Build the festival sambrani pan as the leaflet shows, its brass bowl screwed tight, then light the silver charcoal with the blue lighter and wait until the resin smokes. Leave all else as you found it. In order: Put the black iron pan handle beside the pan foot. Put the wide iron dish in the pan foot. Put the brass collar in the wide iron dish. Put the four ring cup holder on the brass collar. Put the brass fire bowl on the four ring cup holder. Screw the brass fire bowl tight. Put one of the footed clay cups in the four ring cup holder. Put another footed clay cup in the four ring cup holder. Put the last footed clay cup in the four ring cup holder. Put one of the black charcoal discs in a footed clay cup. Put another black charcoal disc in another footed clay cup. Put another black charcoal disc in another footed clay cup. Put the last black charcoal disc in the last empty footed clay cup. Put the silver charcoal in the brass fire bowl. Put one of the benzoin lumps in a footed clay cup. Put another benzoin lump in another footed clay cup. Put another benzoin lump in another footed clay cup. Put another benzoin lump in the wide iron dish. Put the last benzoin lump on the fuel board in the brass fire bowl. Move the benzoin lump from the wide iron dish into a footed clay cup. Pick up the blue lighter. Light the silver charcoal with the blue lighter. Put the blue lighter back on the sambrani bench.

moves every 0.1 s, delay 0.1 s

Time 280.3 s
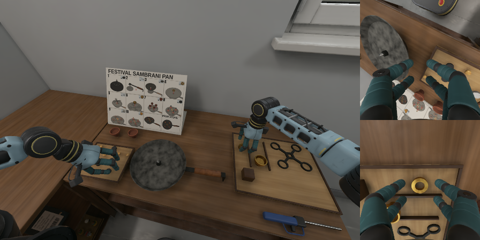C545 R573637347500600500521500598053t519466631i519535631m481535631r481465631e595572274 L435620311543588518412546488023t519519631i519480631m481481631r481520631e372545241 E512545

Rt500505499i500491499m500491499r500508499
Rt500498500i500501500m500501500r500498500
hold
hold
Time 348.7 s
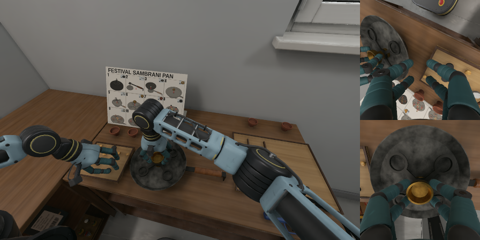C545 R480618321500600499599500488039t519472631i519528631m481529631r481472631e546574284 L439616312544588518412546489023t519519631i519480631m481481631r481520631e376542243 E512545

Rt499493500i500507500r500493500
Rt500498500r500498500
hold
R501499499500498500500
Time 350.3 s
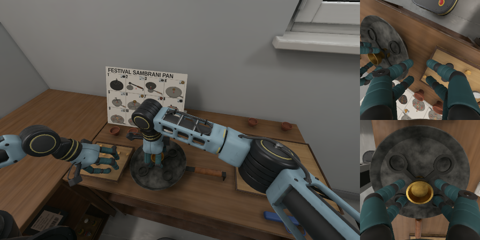C545 R480618322501600501503499600052t519466631i519534631m481534631r481466631e548568286 L439615313544588518412546489023t519519631i519480631m481481631r481520631e376542243 E512545

R501500499499430500500
R501499499499430500500
R501499499500430500500
R501499499500430500500
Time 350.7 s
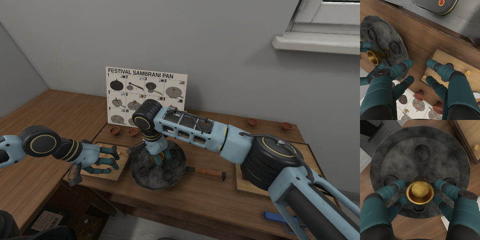C545 R479618322500600501430500572052t519466631i519534631m481534631r481466631e548566287 L439616313544588518412546489023t519519631i519480631m481481631r481520631e376542243 E512545

R501499499500429500500
R501499498500429500500e500492502
R501499499500430500500
R500499499500430500500
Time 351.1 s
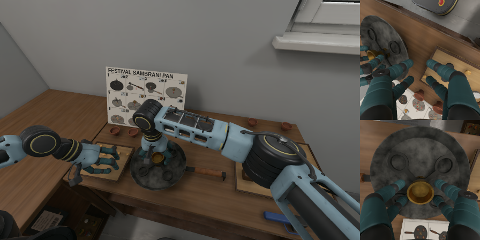C545 R479618322499600501400499500052t519466631i519534631m481534631r481466631e549564287 L439616313544588518412546489023t519519631i519480631m481481631r481520631e376542243 E512545

R500499499500430500500
R500499499500430500500
R501499499500430500500
R501499499500430500500e499494501
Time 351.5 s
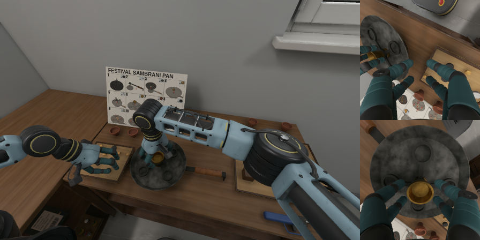C545 R479618321499600500438499422052t519466631i519534631m481534631r481466631e549562288 L439616313544588518412546489023t519519631i519480631m481481631r481520631e376542243 E512545

R501500499500430500500e499493501
R501500498500430500500e499494501
R501499499501430500500e499495500
R501499498500431500500e499496500
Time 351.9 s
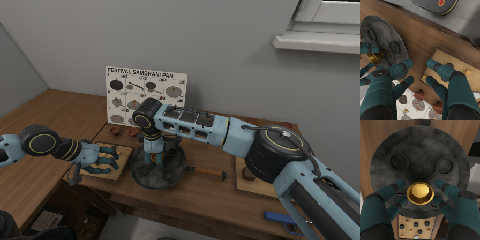C545 R479617320500600499503499400052t519466631i519534631m481534631r481466631e549560288 L439615313544588518412546489023t519519631i519480631m481481631r481520631e376541243 E512545

R501499499500442500500
R501500499500456500500
R500499499500474500500
hold
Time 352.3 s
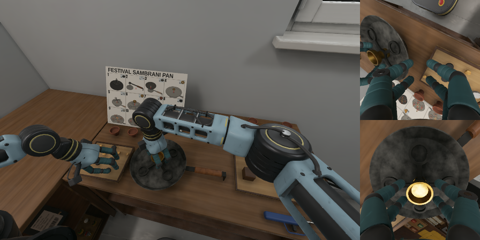C545 R480617320500600499561499421052t519466631i519534631m481534631r481466631e549559288 L439615313544588518412546489023t519519631i519480631m481481631r481520631e376542243 E512545

hold
hold
hold
Rt500505501i500495501m500495501r500505500
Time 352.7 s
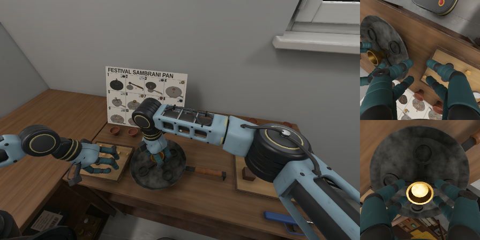C545 R480617320500600499566499425052t519466631i519534631m481534631r481466631e548559288 L439615313544588518412546489023t519519631i519480631m481481631r481520631e376542243 E512545

hold
Rt500505500m500495500r500505500
Rt500505500i500495500m500495500r500505500
Rt500506500i500494500m500494500r500505500
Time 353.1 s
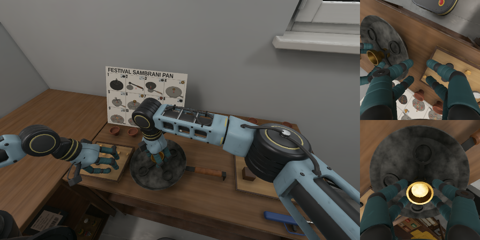C545 R480617320500600499566499425043t519471631i519530631m481529631r481471631e548559288 L439615313544588518412546489023t519519631i519480631m481481631r481520631e376542243 E512545

Rt500505500r500505500
Rt500506500i500494500m500495500r500505500
Rt500501500i500494500m500499500r500506500
Rt500503499i500495499m500495499r500505499
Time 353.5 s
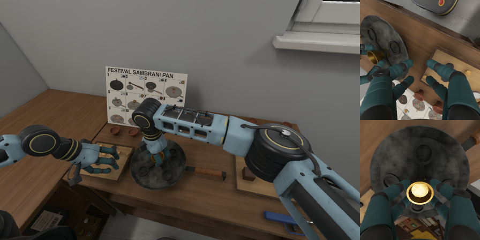C545 R480617320500600499566499425033t519476632i519525632m481525632r481475632e548559288 L439615313544588518412546489023t519519631i519480631m481481631r481520631e376542243 E512545

Rt500509497i500487496m500485496r500513496
Rt500516494i500478491m500476491r500522491
Rt500517494i500475490m500474490r500525490
hold
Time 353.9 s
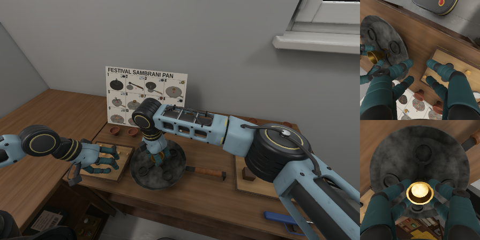C545 R480617320500600499566499425029t519477631i519522631m481523631r481477631e548559288 L439615313544588518412546489023t519519631i519480631m481481631r481520631e376541243 E512545

Ri500477491r500523491
hold
hold
hold
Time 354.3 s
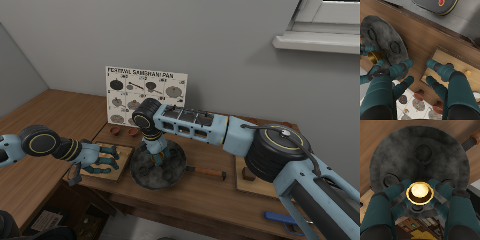C545 R480617320500600499566499425029t519477630i519522631m481523631r481477631e548559288 L439615313544588518412546489023t519519631i519480631m481481631r481520631e376541243 E512545

R501499499501510501500
R501499499501522500500
R501499499501539500500
R501499499500554500500
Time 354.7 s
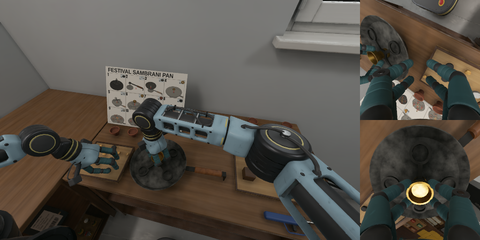C545 R480618320500600499555499416029t519477630i519522631m481523631r481477631e549560288 L439615313544588518412546489023t519519631i519480631m481481631r481520631e376541243 E512545

R501499499500564500500e500501499
R501499499500568500500
R501499499500570500500
R501499499500570500500
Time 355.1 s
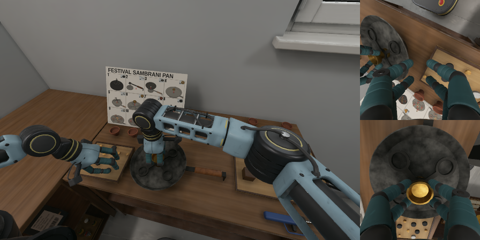C545 R479618320499600499487499401029t519478630i519522631m481523631r481477631e549561288 L439615313544588518412546489023t519519631i519480631m481481631r481520631e376542243 E512545

R501499499500570500500
R501499499500570500500e499503499
R501499499500570500500e499502499
R501499499500571500500
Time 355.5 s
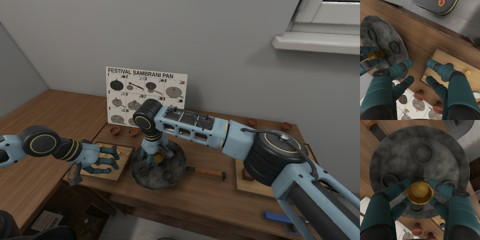C545 R479618321499600500420499440029t519478630i519522631m481523631r481478631e549563288 L439616313544588518412546489023t519519631i519480631m481481631r481520631e376542243 E512545

R501499499500571499500
R501499499500571499500
R501499499500570500500
R501499499500570500500e499504499
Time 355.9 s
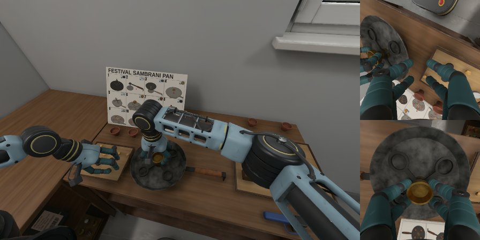C545 R479618322500600500401500516028t519478630i519522631m481523631r481477631e548564287 L439616313544588518412546489023t519519631i519480631m481481631r481520631e376542243 E512545

R501499499500570500500
R501499499500570500500
R501499499500570500500
R501499499500570500500
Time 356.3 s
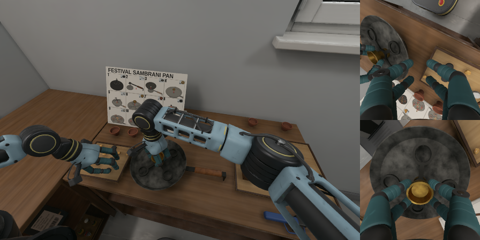C545 R479618322500600501442500582028t519478630i519522631m481523631r481477631e548566287 L439616313544588518412546489023t519519631i519480631m481481631r481520631e376542243 E512545

R501499499500571500500e497505498
R501499499500571500500
R501499499500570500500
R501499499500570500500
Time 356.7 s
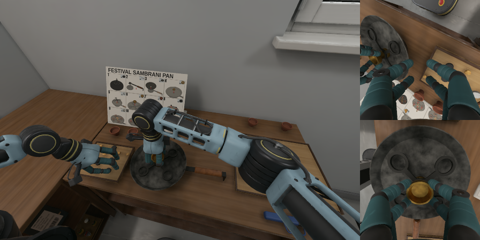C545 R480618322501600500519500598028t519477630i519522631m481523631r481477631e548568286 L439616313544588518412546489023t519519631i519480631m481481631r481520631e376542243 E512545

R501499499500570500500
R501499499500570500500e496507497
R501499499500570500500e497506497
R501499499500569500500
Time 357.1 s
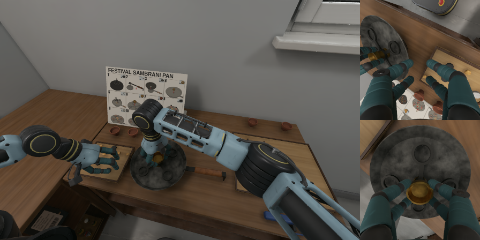C545 R480618321501600500583500555028t519477630i519522631m481523631r481477631e547571285 L439616313544588518412546489023t519519631i519480631m481481631r481520631e376542243 E512545

R501499499500558500500
R501499498500544500500
R501499499501526500500
R501499499501513500500
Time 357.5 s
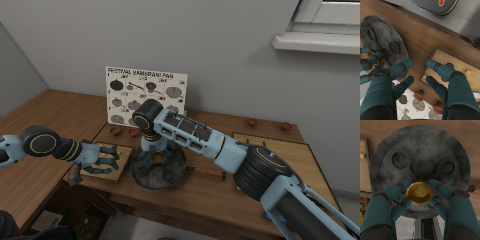C545 R480618321501600499600499496028t519477630i519522631m481523631r481477631e546574284 L439616313544588518412546489023t519519631i519480631m481481631r481520631e376542243 E512545

hold
hold
hold
hold
